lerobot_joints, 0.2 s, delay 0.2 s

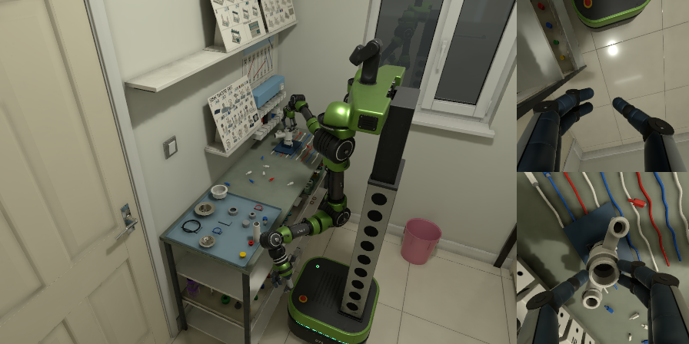R joints 40 34 78 11 -74 164, 588 -614 930, -1 0 -100, -92 39 1, 37, tips 0 -27 145, 12 27 146, -12 26 146. L joints 58 -17 114 -40 -103 -86, 160 477 765, 0 0 -100, -94 35 0, 26, tips 0 22 146, 12 -21 146, -12 -21 146. Torso joints 607. Base. Camera -167 1356 1980, 37 -74 -56, -89 -45 0
{"right_j1.pos": 39.5, "right_j2.pos": 34.3, "right_j3.pos": 78.0, "right_j4.pos": 10.9, "right_j5.pos": -74.0, "right_j6.pos": 164.1, "right_grip.pos": 30, "right_thumb_x.pos": 0.0, "right_thumb_y.pos": -27.4, "right_thumb_z.pos": 145.1, "right_index_x.pos": 11.5, "right_index_y.pos": 27.4, "right_index_z.pos": 146.3, "right_middle_x.pos": -11.5, "right_middle_y.pos": 26.5, "right_middle_z.pos": 146.3, "left_j1.pos": 57.9, "left_j2.pos": -16.5, "left_j3.pos": 114.3, "left_j4.pos": -40.5, "left_j5.pos": -103.4, "left_j6.pos": -86.0, "left_grip.pos": 21, "left_thumb_x.pos": 0.0, "left_thumb_y.pos": 22.4, "left_thumb_z.pos": 145.7, "left_index_x.pos": 11.5, "left_index_y.pos": -21.0, "left_index_z.pos": 146.3, "left_middle_x.pos": -11.5, "left_middle_y.pos": -21.0, "left_middle_z.pos": 146.3, "t1.pos": 606.8, "forward.pos": 0.0, "left.pos": 0.0, "turn_left.pos": 0.0}

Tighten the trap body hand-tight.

{"right_j1.pos": 43.2, "right_j2.pos": 39.7, "right_j3.pos": 68.4, "right_j4.pos": 34.8, "right_j5.pos": -88.2, "right_j6.pos": 121.7, "right_grip.pos": 33, "right_thumb_x.pos": 0.0, "right_thumb_y.pos": -29.2, "right_thumb_z.pos": 145.1, "right_index_x.pos": 11.5, "right_index_y.pos": 28.7, "right_index_z.pos": 146.2, "right_middle_x.pos": -11.5, "right_middle_y.pos": 29.4, "right_middle_z.pos": 146.3, "left_j1.pos": 57.9, "left_j2.pos": -16.5, "left_j3.pos": 114.3, "left_j4.pos": -40.5, "left_j5.pos": -103.4, "left_j6.pos": -86.0, "left_grip.pos": 21, "left_thumb_x.pos": 0.0, "left_thumb_y.pos": 22.4, "left_thumb_z.pos": 145.8, "left_index_x.pos": 11.5, "left_index_y.pos": -20.9, "left_index_z.pos": 146.3, "left_middle_x.pos": -11.5, "left_middle_y.pos": -20.9, "left_middle_z.pos": 146.3, "t1.pos": 606.8, "forward.pos": 0.0, "left.pos": -0.1, "turn_left.pos": 0.0}
